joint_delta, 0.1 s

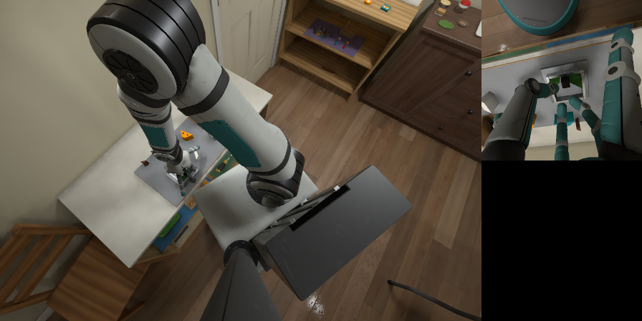R joints -38 28 138 -14 10 8, 350 214 101, 9 2 -100, 71 70 8, 27, tips 0 -21 146, 106 -34 135, 12 17 147, -12 18 147, -107 -35 135. Torso joints 756. Camera -13 158 895, 30 -20 -93, -55 -83 0

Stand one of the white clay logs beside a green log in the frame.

R556491495589525266501t500499500i507498494m500500500r500500500l496499497
